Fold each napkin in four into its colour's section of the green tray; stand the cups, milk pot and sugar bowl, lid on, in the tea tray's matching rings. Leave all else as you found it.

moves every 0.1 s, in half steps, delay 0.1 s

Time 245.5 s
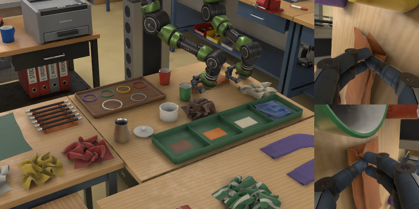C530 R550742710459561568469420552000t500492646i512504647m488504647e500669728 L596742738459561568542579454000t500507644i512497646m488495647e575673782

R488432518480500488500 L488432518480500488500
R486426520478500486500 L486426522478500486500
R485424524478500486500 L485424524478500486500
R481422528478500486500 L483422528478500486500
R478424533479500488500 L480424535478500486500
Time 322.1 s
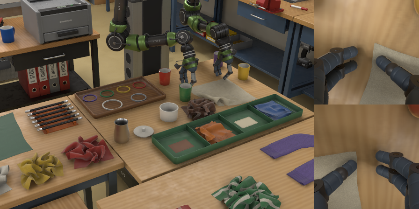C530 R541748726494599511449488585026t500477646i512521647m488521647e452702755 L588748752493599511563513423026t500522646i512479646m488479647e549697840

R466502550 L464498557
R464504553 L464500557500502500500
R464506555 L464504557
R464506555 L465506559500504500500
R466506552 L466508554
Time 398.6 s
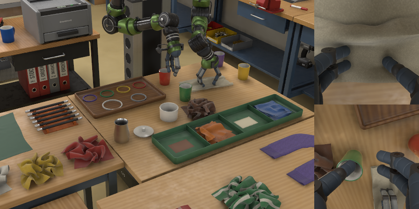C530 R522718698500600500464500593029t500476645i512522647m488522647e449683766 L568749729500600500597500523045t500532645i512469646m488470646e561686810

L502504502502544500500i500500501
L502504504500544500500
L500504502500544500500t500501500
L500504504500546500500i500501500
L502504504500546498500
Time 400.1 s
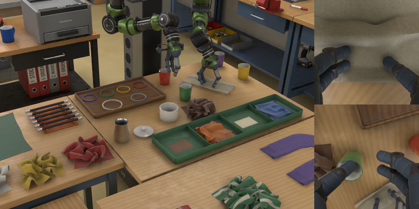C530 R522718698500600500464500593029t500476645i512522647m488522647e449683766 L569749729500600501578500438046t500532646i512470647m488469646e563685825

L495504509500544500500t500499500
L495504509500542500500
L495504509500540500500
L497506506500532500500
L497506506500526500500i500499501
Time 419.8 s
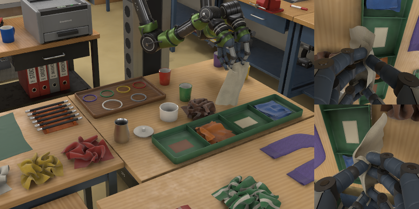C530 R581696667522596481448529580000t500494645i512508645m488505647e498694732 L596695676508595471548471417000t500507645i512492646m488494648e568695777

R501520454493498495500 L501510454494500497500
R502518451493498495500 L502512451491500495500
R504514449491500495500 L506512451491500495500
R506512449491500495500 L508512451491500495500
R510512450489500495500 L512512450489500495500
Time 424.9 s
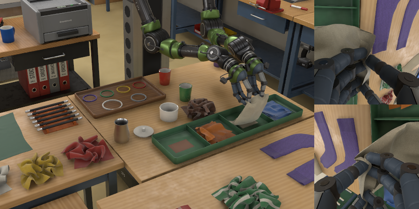C530 R596717630538581456455558568000t500494645i512508645m488505647e501690723 L611714639522581446541442429000t500506645i512493646m488494648e571690765

R485460540511500507500 L487456540511500507500
R487460542511500507500 L487456542511500507500
R487462542513500507500 L487458544513500507500
R485468544513500509500 L485464544513500507500
R485474544513500509500 L485470544513500507500
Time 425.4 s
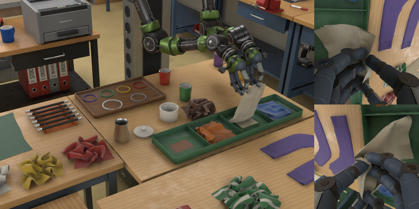C530 R593710638534586462453551572000t500494645i512508645m488505647e500691725 L608706647518586453543449425000t500506645i512493646m488494648e571691768

R483484546513500509500 L483480546513500509500
R483492542511500507500 L485490544511500507500
R489504525504500504500 L489502527504500504500
R497514506498498498500 L499512506498500498500
R506524483491500495500 L506524483493500495500
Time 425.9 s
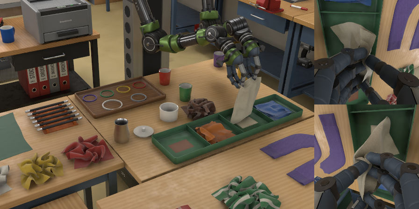C530 R590707646530590469451543576000t500494645i512508645m488505647e500692727 L605702655515590459545457422000t500506645i512493646m488494648e570692770

R512532468489500493500 L514530468489500493500
R517538458489500493500 L517536460489500493500
R519540454489500493500 L521538455487500493500
R519540455487500493500 L521540455487500493500
R519538457487500493500 L519538457487500493500
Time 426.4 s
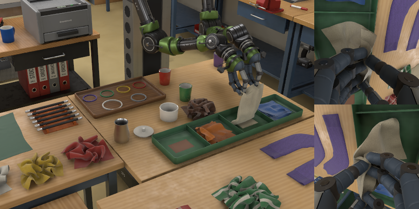C530 R592712641533587464452548573000t500494645i512508645m488505647e499692726 L607708650517587455544452424000t500506645i512493646m488494648e571692769

R517536460487500493500 L518536462489500493500
R518536462489500493500 L518534464489500493500
R518536464489500493500 L518534464489500493500
R516536464491500493500 L518536466489500493500
R516532466491500495500 L516532468491500495500
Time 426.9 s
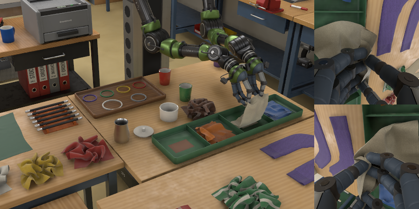C530 R597721632537583457454556569000t500494645i512508645m488505647e502690723 L612716641521583448541444428000t500506645i512493646m488494648e572690766

R513528470491500495500 L513528472491500495500
R511522477 L510522479
R508516483494500497500 L508516485494500497500
L505508491
R500504496
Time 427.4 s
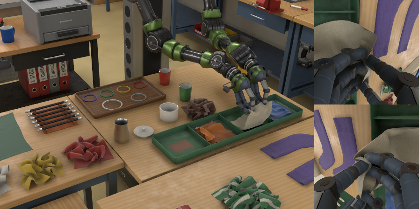C530 R600726626539579453456561566000t500495645i512508645m488505647e504688720 L615722635524579444540439431000t500506645i512493646m488494648e573688763

hold
hold
hold
R496500502502500500500 L498500500
R494500503 L496502498502502500500
R488500501504502502500 L493504495
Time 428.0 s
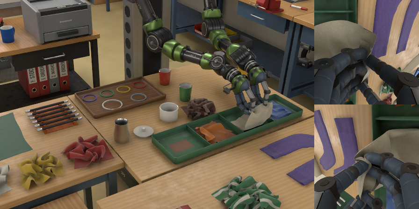C530 R600727625540579453457562566000t500495645i512508645m488505647e504687720 L615723634524578443539438432000t500506645i512493646m488494648e573688762

R484500502506502501500 L489506491504504500500
R482500504506504501500 L489508489
R480502504506504501500 L487508489504504498500
R480502504506504501500 L487510489
R482502504508504501500 L487510489504504498500
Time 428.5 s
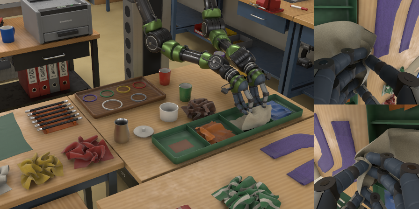C530 R598728626538580455457559569000t500495645i512508645m488505647e503688720 L613725632523580444538440430000t500506645i512493646m488494648e573687760

R484500504 L491508491
R486500502504502502500 L493506493
L496502496502502500500
hold
hold
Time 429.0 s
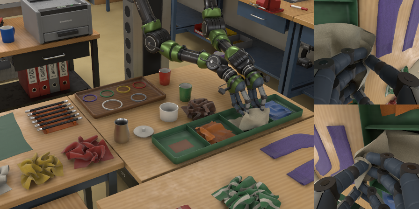C530 R595728626537582457458556572000t500495645i512508645m488505647e502689720 L611727630523580445536441428000t500506645i512493646m488494648e573685758

hold
hold
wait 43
R498502500502500502500 L498500504502498502500
R500506498504500504500 L498506504505498505500
R500512496507498505500 L498512504509496509500
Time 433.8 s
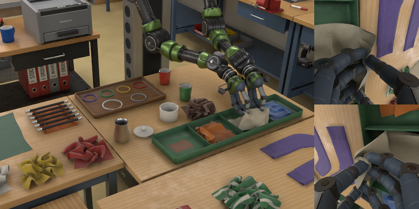C530 R595729626537583458458555572000t500495645i512508645m488505647e502689720 L611727630523581446536442427000t500506645i512493646m488494648e573685758

R499516494509496509500 L499518506511496511500
R498520496511494511500 L497522508516494512500
R498522496511494511500 L495522511516494514500
R498522498513494511500 L495520511518496514500
R498520500513496511500 L493522511518496512500
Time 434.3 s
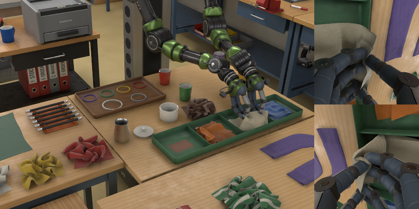C530 R594732625533588464453548574000t500495645i512508645m488505647e504686717 L611731631518587454543451424000t500506645i512493646m488494648e574683755

R496520502515498510500 L493522511517498510500
R496518502515500510500 L493520511517500510500
R495518505517500510500 L491520513517500510500
R495516507517500510500 L492520515515500510500
R495514509515500508500 L491516513513500509500
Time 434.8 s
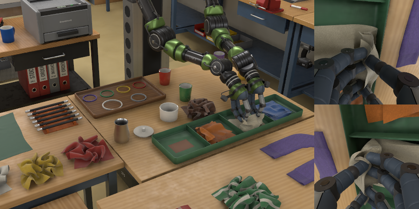C530 R594737625527593474449536578000t500495645i512508645m488505647e507683713 L609736633511593465547464419000t500506645i512493646m488494648e575680751

R495510509511500507500 L493510511511500507500
hold
hold
hold
hold
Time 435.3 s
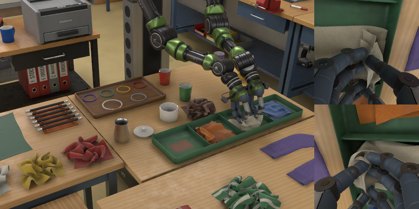C530 R593739626523595480448529580000t500495645i512508645m488505647e509681711 L608738635508595471548471417000t500506645i512493646m488494648e575679750

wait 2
R496500504502500502500 L498500504502500502500
R495502507504500504500 L497502508504500504500
R493504509507500505500 L493506513507500505500
R493506511511500507500 L490510515511500505500
R492508515513500507500 L488512518513500507500
R490510515513500509500 L488512520513500509500
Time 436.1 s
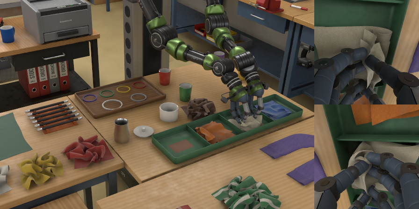C530 R593740627521596483447525581000t500495645i512508645m488505647e509681711 L607739636506596474549475416000t500506645i512493646m488494648e575679750

R490512515513500509500 L490512519513500509500
R490510515513500509500 L490512519513500509500
R490510517513500509500 L490512519515500508500
R490512517513500509500 L488514520515500508500
R490514517515500508500 L488514520515500508500
